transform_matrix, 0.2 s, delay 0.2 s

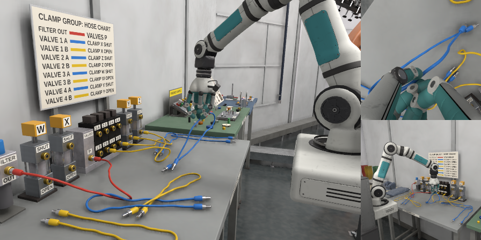R 524 -187 178, 3 7 -100, 100 -6 3, 15, tips 0 -9 147, -20 7 93, 15 22 147, -6 8 147, 12 4 124. Base. Camera 159 806 393, 40 -89 -22, -91 -41 1
matrix: 0.062 0.998 0.031 0.524 0.995 -0.064 0.075 -0.187 0.077 0.027 -0.997 0.178; gripper: 0.015; thumb: 0.000 -0.009 0.147; index: -0.020 0.007 0.093; middle: 0.015 0.022 0.147; ring: -0.006 0.008 0.147; little: 0.012 0.004 0.124
base: 0.000 0.000 0.000

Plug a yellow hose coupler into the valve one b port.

matrix: -0.124 0.992 0.014 0.506 0.991 0.123 0.060 -0.203 0.058 0.022 -0.998 0.183; gripper: 0.000; thumb: 0.000 -0.005 0.144; index: -0.020 0.007 0.094; ring: -0.002 0.004 0.144; little: 0.013 0.004 0.124
